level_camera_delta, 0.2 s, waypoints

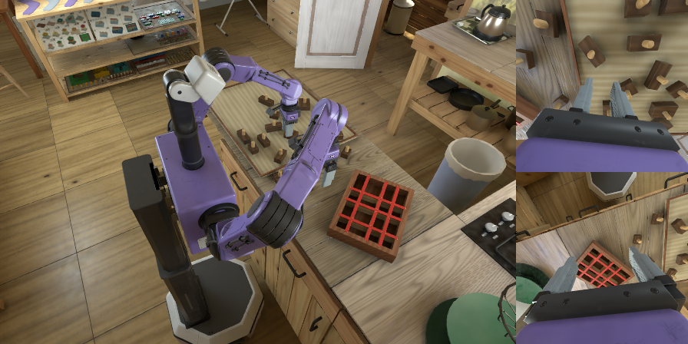R 179 731 647, 0 100 0, -39 0 92, 94. L 123 923 1049, 1 100 0, -27 0 96, 34. Base. Camera 1067, 0 75 66, 100 0 0

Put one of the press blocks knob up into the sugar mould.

R500500500500500500500 L391514505500489501500 B500500500
